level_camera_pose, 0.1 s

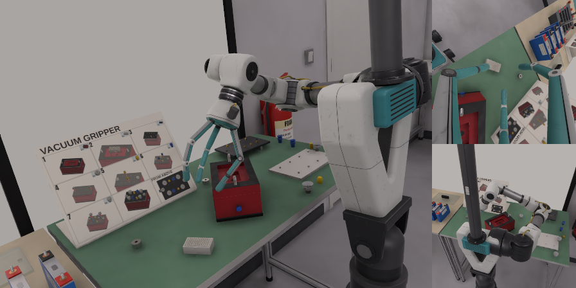R -79 347 744, -44 82 -37, -87 -29 39, 78, tips 0 -45 199, 39 23 199, -39 23 199. Base. Camera 517, -4 33 94, 99 13 0
R480587436456582463413471539078t500500500i500500500m500500500 B500500500

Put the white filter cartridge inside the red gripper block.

R480588436457583465412471539078m500501500
